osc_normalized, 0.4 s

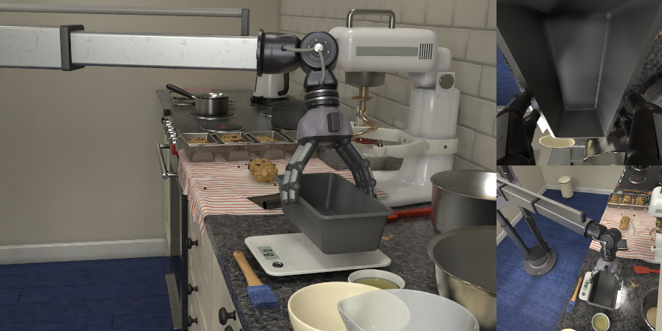R 1081 449 115, 26 -23 -94, 65 76 0, 123, tips 18 -71 146, 18 68 147, -18 69 147, -18 -71 147. Camera 1545 -499 426, -54 81 -24, 83 56 2

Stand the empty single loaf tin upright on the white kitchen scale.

[0.003, 0.006, -0.201, 0.000, 0.000, 0.000, -0.72, 0.000, 0.000, 0.000, 0.000, 0.000, 0.000, 0.000, 0.000, 0.000, 0.000, 0.000, 0.000]
